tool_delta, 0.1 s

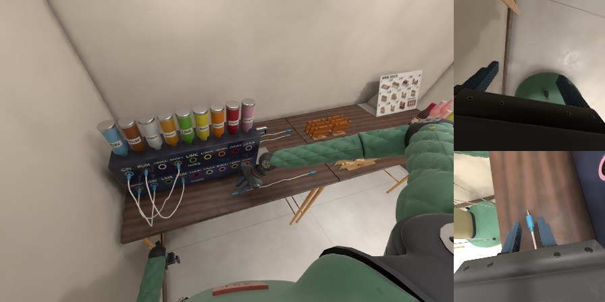R 64 764 469, -59 79 -17, -28 0 96, 31. L -342 1185 217, 0 100 0, 96 0 28, 110. Base. Camera 1613, 0 72 69, 100 0 0

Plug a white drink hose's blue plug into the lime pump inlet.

R502500506500497500496 L500500499500500500500 B500500500
